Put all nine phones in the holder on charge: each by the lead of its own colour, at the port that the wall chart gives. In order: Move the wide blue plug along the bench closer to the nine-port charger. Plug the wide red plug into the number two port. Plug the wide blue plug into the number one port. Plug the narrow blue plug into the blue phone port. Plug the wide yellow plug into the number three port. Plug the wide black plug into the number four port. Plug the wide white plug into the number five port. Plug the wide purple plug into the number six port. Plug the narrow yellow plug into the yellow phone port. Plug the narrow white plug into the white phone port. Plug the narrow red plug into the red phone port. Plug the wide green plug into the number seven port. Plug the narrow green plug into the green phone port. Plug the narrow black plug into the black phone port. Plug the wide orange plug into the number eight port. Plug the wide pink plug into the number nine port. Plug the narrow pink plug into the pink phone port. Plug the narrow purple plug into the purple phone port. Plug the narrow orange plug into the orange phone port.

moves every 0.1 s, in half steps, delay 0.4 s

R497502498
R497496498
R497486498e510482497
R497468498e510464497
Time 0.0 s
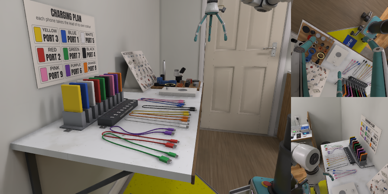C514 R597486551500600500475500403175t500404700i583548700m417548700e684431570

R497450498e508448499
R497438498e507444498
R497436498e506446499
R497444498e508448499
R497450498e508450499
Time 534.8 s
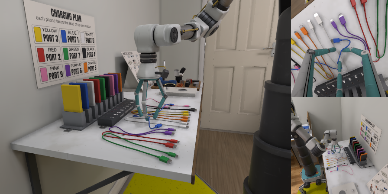C514 R503560417500600500403500477042t500480699i514509699m460524700e570472478

R503514500
R504524501
R504524501
hold
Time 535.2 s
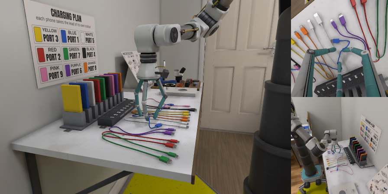C514 R503560417500600500403500477043t500480699i514509699m459524699e570472478

hold
hold
Ri507503500m491505500
Ri508504501
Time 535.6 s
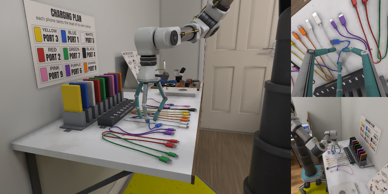C514 R503563417500600500403500477043t500480699i514509699m458524699e570473477

R502502501i508504501
Ri508505501
Ri508504500
Ri508504500
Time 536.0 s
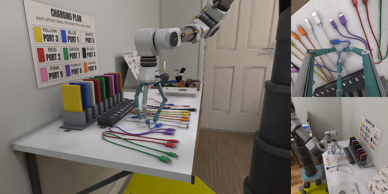C514 R503563417500600500403500477053t500480699i520511699m452528700e571473477

Ri508504500
Ri508504500
Ri508504500
Ri507504499
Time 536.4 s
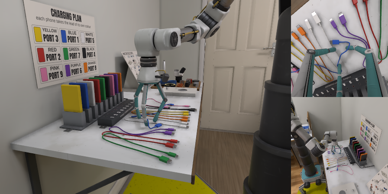C514 R503564417500600500403500477062t500480699i530517700m450529699e570473477

Ri506504499
hold
Ri502501500
hold
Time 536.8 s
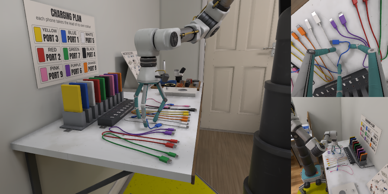C514 R503563417500600500403500477069t500480699i540523700m450529699e570473477

hold
R498502496
R493502490
R486500485
R486498485
R488490486
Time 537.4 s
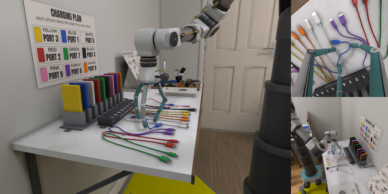C514 R503563417500600500403500477071t500480699i542524699m450529699e570473477

R492484491
R495476494
R495474496
hold
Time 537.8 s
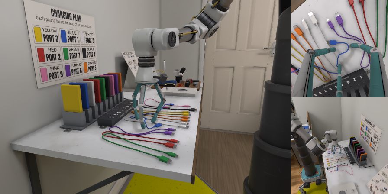C514 R500563415500600500403500477072t500480699i542524699m450529699e568474475

R500490500
hold
hold
hold
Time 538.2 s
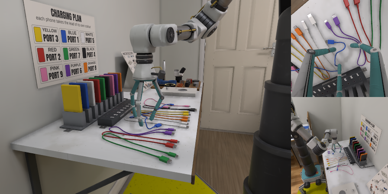C514 R499559413500600500403500477072t500480699i542524699m450529699e566473475

Rt500503502i492495500m510494500
Rt500504501i493496501
Rt500506500i493496501m509495500
Rt500508499i493496501m507496501
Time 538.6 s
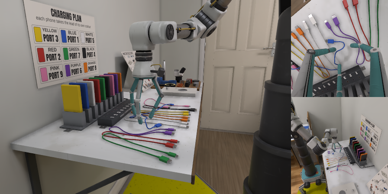C514 R499558413500600500403500477072t500480699i542524699m450529699e566473475

Rt500507499i493496500m507496500
Rt500507499i492496500m507496500
Rt500506499i493496500m507496500
Ri493496499m506496500
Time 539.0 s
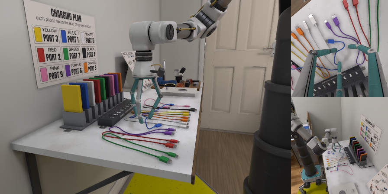C514 R499558413500600500403500477047t500489700i532518700m463521700e566473475

Ri493496500m506496501
Ri493496499m506496500
Ri494496500m507496500
Rm508496500
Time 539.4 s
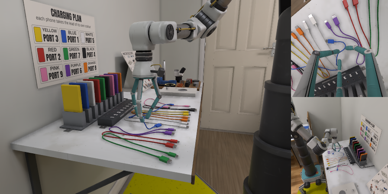C514 R499558413500600500403500477031t500496699i524514700m470517700e566473475

Rm507496500
Rm506497499
R503502500
R506504499506494489500
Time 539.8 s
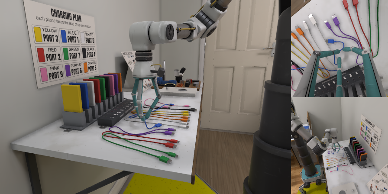C514 R499558413500600500403500477018t500496699i516509700m479512700e566473475

R510506497511486478500
R511504496516480469500
R512504494518480466500
R512504494518480466500
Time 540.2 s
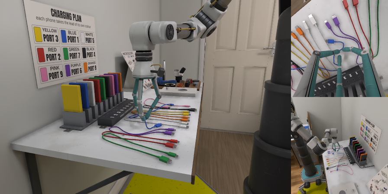C514 R499559413501600501403502477014t500496699i516509700m484509699e566473475

R514506495518480466500
R514506495516480465500
R515508494516480465500e434490431
R515506494518478466500e430480430
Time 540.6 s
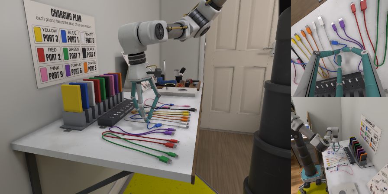C514 R502559413520597511408522467013t500496699i515509700m484509699e555472467

R515506494518478466500e427472428
R514506495518478466500e429470422
R515508496518480466500e435472414
R515508496518480466500e441476406
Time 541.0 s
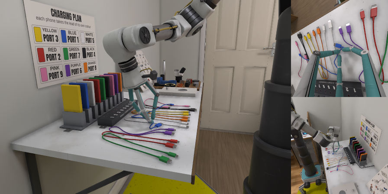C514 R505560412537590524420544459013t500496699i515509700m484509699e544471456

R516508495516480469500e449480404
R511506496511486478500e468486426
hold
hold
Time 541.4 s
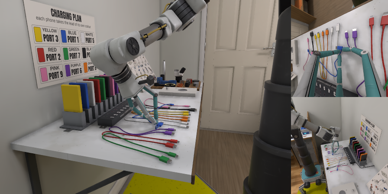C514 R509560412552575541439566456013t500496699i515509700m484509699e533466443

hold
hold
R503500502
R500500500
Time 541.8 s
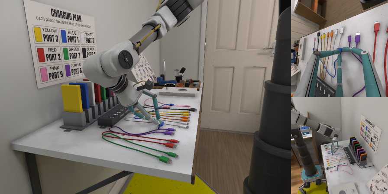C514 R510560412555569546446572456013t500496699i515509700m484509699e529464435

R488500489e484490465
R475498476e474480445
R466492469496500505500e471478448
R466484469493500510500e479476474
R477474478485500516500
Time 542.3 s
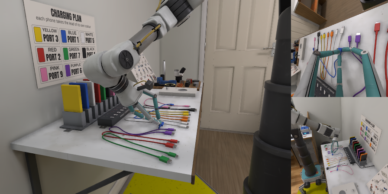C514 R509560412555570546446572456013t500496699i515509700m484509699e529464434

R488464489480498523500
R498458496476498529500
R504458498476500529500
R504468498483500520500
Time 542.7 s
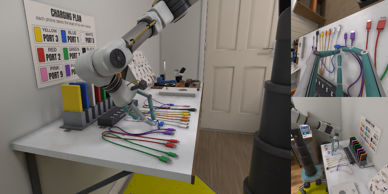C514 R504559407553572544444569454013t500496699i516508700m484509699e525460431

hold
hold
hold
hold
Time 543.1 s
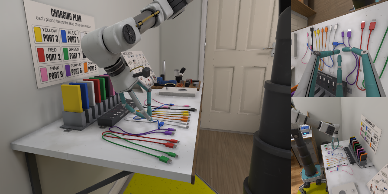C514 R502553405540585534435552445013t500496699i516508700m484509699e528455449

R509502492500516497500
R515504484500530493500
R519504474500540490500
R520504473501542488500
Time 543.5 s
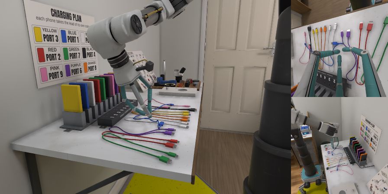C514 R502551405538586533434550444013t500496699i516508700m484509699e528455449

R520504473500544490500
R520504473500544490500
R520506473500544490500e502512487
R520506473501544488500
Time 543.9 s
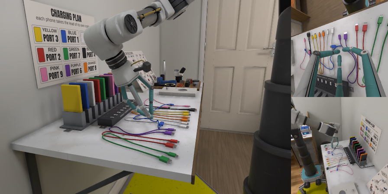C514 R504552401547585526428553456013t500496699i516508700m484509699e529457447

R520504473501544488500
R522504474501544488500
R522506474500544490500
R522508474500544490500
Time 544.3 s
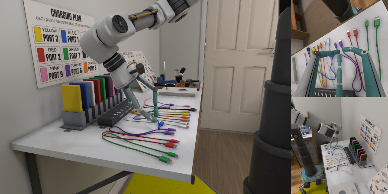C514 R508552395557581512422558476013t500496699i516508700m484509699e530460446

R520512473500544490500
R522516471501544488500
R518522469503544490500
R518528466500544490500
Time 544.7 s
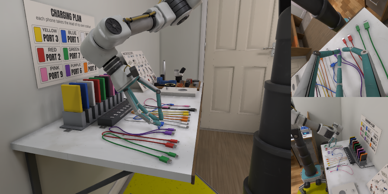C514 R512553388564577495423564500013t500496699i516508700m484509699e533463447

R516534465500542490500
R517536468500540490500e518522493
R510528477500528493500
R507514488500516497500
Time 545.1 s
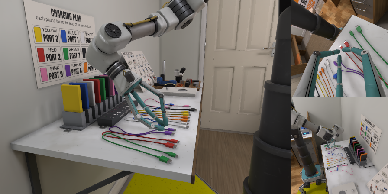C514 R514555383566573481429568518013t500496699i516508700m484509699e537467449

hold
hold
hold
R503512502504498508500
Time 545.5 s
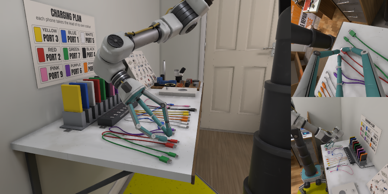C514 R516560376564569467438572532013t500496699i516508700m484509699e540470448

R504522501506498512500
R506526502506498512500
R504522501
R504514501502500504500
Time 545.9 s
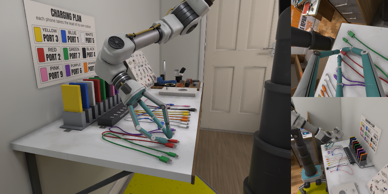C514 R516560376563569466439572533013t500496699i516508700m484509699e540470449

R503508500
Rm499501501
Ri500502500
Ri500503500
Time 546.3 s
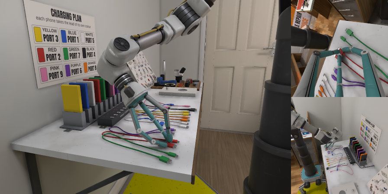C514 R516564376560574469434567534013t500496699i516508700m485508699e541471449

Ri500504500m498502501
hold
Ri494500501m505499501
Ri495500501
Ri495500501m505499501
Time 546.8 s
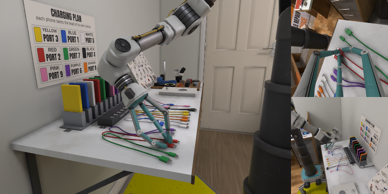C514 R516565376559575469434567534012t500496699i515509699m485508699e541471449

Ri494499500m507498500
Ri493498500m509498499
Ri491497498m511498497
Ri490498497m510500497
Ri490499497m509501497
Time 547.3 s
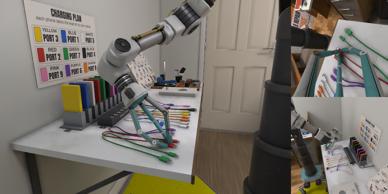C514 R516564376559575469434567534009t500496699i513507701m487506701e541471449

Ri489501497m509503497
Ri489502497
Ri489503497
hold
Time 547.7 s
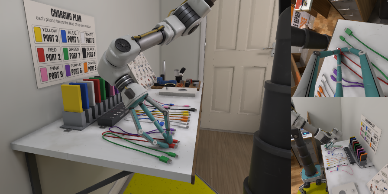C514 R516565376559575469434567534008t500496699i512505701m488506701e541471449

hold
R496494505
R492484507
R488474506
